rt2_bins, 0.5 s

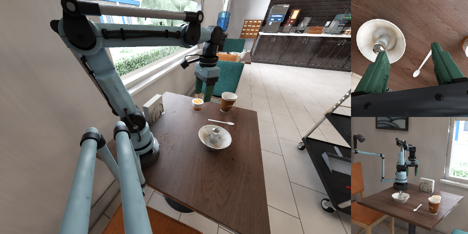R 299 36 970, 0 1 -100, 0 100 1, 64. Camera 30 -359 1218, 27 73 -62, 94 -34 0

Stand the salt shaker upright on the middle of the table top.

0 158 63 71 128 128 128 81
